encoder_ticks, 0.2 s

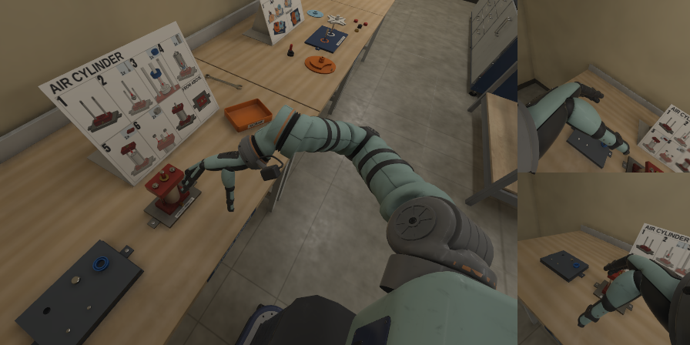R joints 37 63 -11 136 93 -82 85, 426 -148 185, -3 54 -84, 98 20 10, 81, tips 13 -10 103, 18 89 104, 3 90 105. L joints 75 73 -26 134 -151 105 -66, 482 153 353, 52 -73 -43, -70 -66 27, 81, tips 13 10 103, 18 -89 104, 3 -89 105. Torso joints 230. Base. Camera 255 17 596, 24 -54 -81, -85 -52 10
2470,2767,1928,3591,3110,1117,3015,81,13,-10,103,18,89,104,3,90,105,2901,2876,1753,3573,332,3247,1301,81,13,10,103,18,-89,104,3,-89,105,230,0,0,2048

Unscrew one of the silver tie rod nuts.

2612,2793,1791,3593,3062,984,3130,81,13,-10,103,18,89,104,3,89,105,2899,2875,1754,3573,332,3246,1302,81,13,10,103,18,-89,104,3,-89,105,231,0,0,2048
